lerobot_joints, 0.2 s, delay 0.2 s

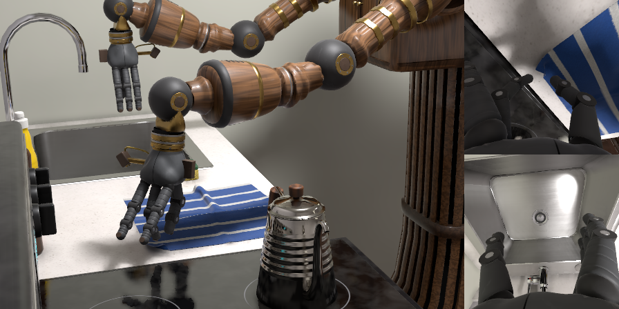R joints 52 0 61 0 -112 -90, 699 -236 130, 0 0 -100, 0 100 0, 126, tips 0 -75 145, 23 74 147, 0 74 147, -23 74 147. L joints 56 17 35 7 -84 36, 732 446 42, 13 7 -99, -64 -76 -14, 28, tips 0 24 145, 23 -102 130, 0 -22 147, -23 -103 129. Torso joints 857. Camera 938 1718 570, -25 -92 -29, -96 27 -3
{"right_j1.pos": 51.7, "right_j2.pos": 0.0, "right_j3.pos": 60.7, "right_j4.pos": 0.0, "right_j5.pos": -112.5, "right_j6.pos": -90.0, "right_grip.pos": 100, "right_thumb_x.pos": 0.0, "right_thumb_y.pos": -75.3, "right_thumb_z.pos": 145.1, "right_index_x.pos": 23.0, "right_index_y.pos": 73.6, "right_index_z.pos": 146.7, "right_middle_x.pos": 0.0, "right_middle_y.pos": 73.6, "right_middle_z.pos": 146.7, "right_ring_x.pos": -23.0, "right_ring_y.pos": 73.6, "right_ring_z.pos": 146.7, "left_j1.pos": 55.8, "left_j2.pos": 17.1, "left_j3.pos": 35.1, "left_j4.pos": 7.2, "left_j5.pos": -83.9, "left_j6.pos": 35.8, "left_grip.pos": 22, "left_thumb_x.pos": 0.0, "left_thumb_y.pos": 23.7, "left_thumb_z.pos": 144.9, "left_index_x.pos": 23.0, "left_index_y.pos": -101.7, "left_index_z.pos": 130.1, "left_middle_x.pos": 0.0, "left_middle_y.pos": -22.2, "left_middle_z.pos": 146.7, "left_ring_x.pos": -23.0, "left_ring_y.pos": -102.8, "left_ring_z.pos": 129.0, "t1.pos": 857.0}

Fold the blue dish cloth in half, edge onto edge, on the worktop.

{"right_j1.pos": 51.8, "right_j2.pos": 0.0, "right_j3.pos": 60.6, "right_j4.pos": 0.0, "right_j5.pos": -112.4, "right_j6.pos": -90.0, "right_grip.pos": 100, "right_thumb_x.pos": 0.0, "right_thumb_y.pos": -75.3, "right_thumb_z.pos": 145.1, "right_index_x.pos": 23.0, "right_index_y.pos": 73.6, "right_index_z.pos": 146.8, "right_middle_x.pos": 0.0, "right_middle_y.pos": 73.6, "right_middle_z.pos": 146.8, "right_ring_x.pos": -23.0, "right_ring_y.pos": 73.6, "right_ring_z.pos": 146.8, "left_j1.pos": 44.0, "left_j2.pos": 13.9, "left_j3.pos": 61.4, "left_j4.pos": 8.2, "left_j5.pos": -97.8, "left_j6.pos": 30.2, "left_grip.pos": 23, "left_thumb_x.pos": 0.0, "left_thumb_y.pos": 24.3, "left_thumb_z.pos": 144.8, "left_index_x.pos": 23.0, "left_index_y.pos": -102.5, "left_index_z.pos": 129.4, "left_middle_x.pos": 0.0, "left_middle_y.pos": -22.9, "left_middle_z.pos": 146.9, "left_ring_x.pos": -23.0, "left_ring_y.pos": -102.8, "left_ring_z.pos": 129.2, "t1.pos": 857.0}
